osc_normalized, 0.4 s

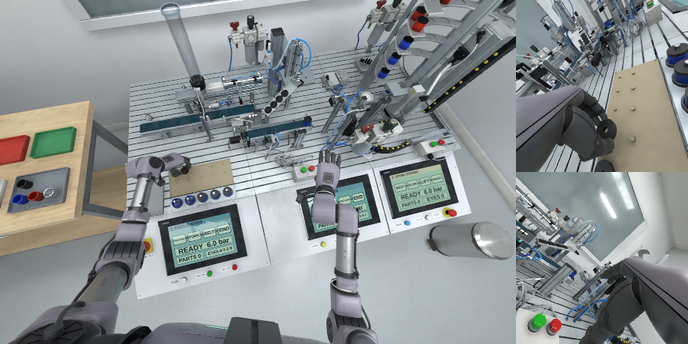R 524 -217 211, 56 -21 -80, 82 -2 57, 96, tips 15 -12 123, 26 105 124, 5 106 125, -16 106 122, -40 102 103. L 506 405 60, 2 -1 -100, -81 58 -2, 31, tips 15 -23 124, 23 -70 125, 5 -69 125, -11 -40 60, -27 -37 55. Base. Camera 216 6 886, 36 4 -93, 11 -99 0

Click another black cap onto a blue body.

[0.000, 0.000, 0.000, 0.000, 0.000, 0.000, -1.00, 0.000, 0.000, 0.000, 0.000, 0.000, 0.000, 0.000, 0.000, 0.000, 0.000, 0.000, 0.000, 0.000, 0.000, 0.000, -0.484, -0.165, 0.107, 0.000, 0.000, 0.000, 0.67, -0.001, -0.010, -0.002, 0.000, 0.000, 0.000, 0.000, 0.000, 0.000, -0.001, -0.008, -0.012, 0.000, -0.006, -0.012, 0.000, 0.000, 0.000]
